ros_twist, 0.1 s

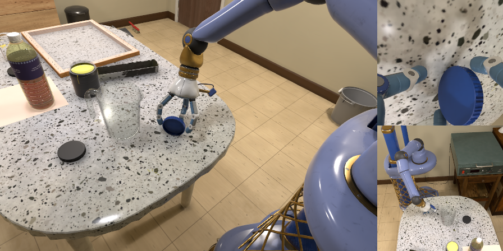R 140 -497 29, 36 21 -91, 79 46 41, 70, tips 0 -26 147, 42 24 147, -48 27 146. Camera 508 -92 530, -53 -51 -68, -75 66 9

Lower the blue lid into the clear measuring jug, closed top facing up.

twist: {linear: {x: 0.000, y: 0.000, z: 0.000}, angular: {x: 0.00, y: 0.00, z: 0.00}}
gripper: {position: 0.071}
thumb: {thumb_x: 0.000, thumb_y: 0.000, thumb_z: 0.000}
index: {index_x: 0.000, index_y: 0.000, index_z: 0.000}
middle: {middle_x: 0.000, middle_y: 0.000, middle_z: 0.000}
